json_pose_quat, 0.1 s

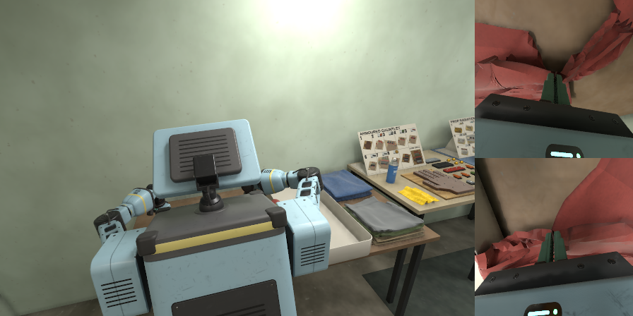R 516 -201 111, 0 0 -100, -20 98 0, 4. L 624 272 110, 4 -3 -100, 62 79 0, 4. Base. Camera -474 -6 906, 91 -13 -40, -19 -98 -9
{"right": {"position": [0.516, -0.201, 0.111], "rotation": [0.001, 0.099, -0.995, -0.001], "gripper": 0.004}, "left": {"position": [0.624, 0.272, 0.110], "rotation": [0.024, 0.326, 0.945, -0.007], "gripper": 0.004}, "base": [0.000, 0.000, 0.000]}

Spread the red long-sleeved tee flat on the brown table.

{"left": {"rotation": [0.023, 0.326, 0.945, -0.006], "gripper": 0.001}}
